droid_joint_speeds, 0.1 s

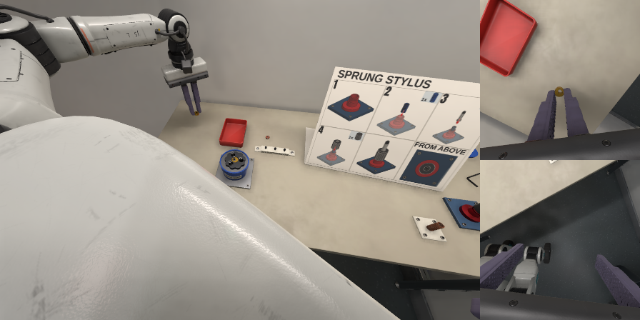R joints -18 117 27 132 -66 78 -126, 319 -299 179, 0 0 -100, -7 -100 0, 128. L joints 106 79 -111 88 -87 85 -101, 424 521 84, 0 0 -100, -95 33 0, 15. Torso joints 382. Base. Head 40 54. Camera 126 47 491, 45 38 -81, 65 -76 0

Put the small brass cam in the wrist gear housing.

[0.01, -0.01, 0.00, 0.00, 0.00, 0.00, 0.00, 0.00, 0.04, 0.06, 0.06, 0.35, -0.04, 0.08, 0.90, 1.00, 0.000, 0.000, 0.000, 0.00, 0.00, 0.00]
